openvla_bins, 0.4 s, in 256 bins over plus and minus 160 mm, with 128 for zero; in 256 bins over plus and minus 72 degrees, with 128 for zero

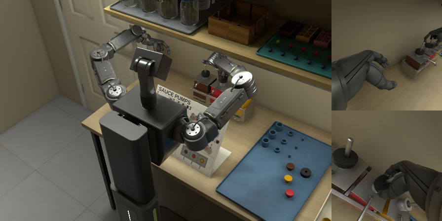R 305 -172 1969, 6 75 66, 63 -54 56, 40, tips 13 12 105, 20 64 105, 5 65 106, -9 35 47, -18 35 43. L -11 -315 2095, 44 89 11, -80 44 -42, 49, tips 13 -8 104, 20 -70 106, 5 -70 106, -8 -34 55, -18 -33 50. Base. Camera 1391, -6 -75 -66

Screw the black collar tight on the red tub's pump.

128 128 128 128 128 128 143 127 114 130 129 136 129 128 136 129 128 128 128 128 128 128 128 128 128 128 128 128 154 128 128 128 128 128 128 128 128 128 128 128 128 128 128 128 128 128 128
